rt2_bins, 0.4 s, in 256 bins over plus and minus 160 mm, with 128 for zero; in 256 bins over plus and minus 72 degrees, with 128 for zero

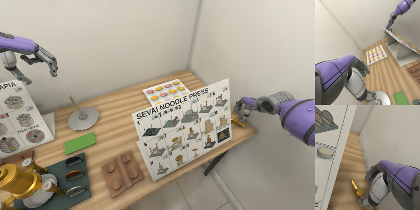R 532 -410 71, 0 0 -100, 99 -11 0, 52, tips 15 13 124, 24 80 125, 6 81 125, -10 40 66. L 449 356 364, 0 0 -100, -64 77 0, 52, tips 15 -13 125, 24 -80 125, 6 -80 125, -10 -40 66. Base. Head 0 48. Camera 97 0 622, 67 0 -74, 0 -100 0

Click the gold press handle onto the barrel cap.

0 128 129 96 128 128 128 116 128 128 128 128 128 128 128 128 128 128 128 128 128 128 128 128 128 128 117 128 128 128 128 128 128 128 128 128 128 128 128 128 128 128 128 128
